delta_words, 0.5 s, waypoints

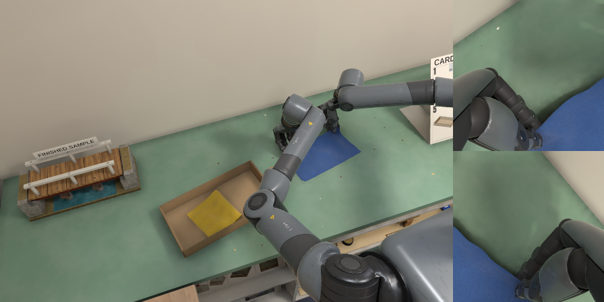R 314 990 897, 18 92 -34, -45 39 80, 0, tips 16 36 125, 24 50 125, 6 53 126, -13 48 121. L 162 988 811, 19 92 -34, 44 -39 -81, 0, tips 16 -35 125, 24 -50 125, 6 -50 126, -13 -47 120. Camera 1027, -5 77 63, 100 7 0

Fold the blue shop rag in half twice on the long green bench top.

R left 4 down 6 away 8 tipnear 1 tipright 1t503523492i499490496m500491495r500500500 L left 5 down 5 away 8 tipnear 1 open 1t502478492i499511495m500507496r500499500
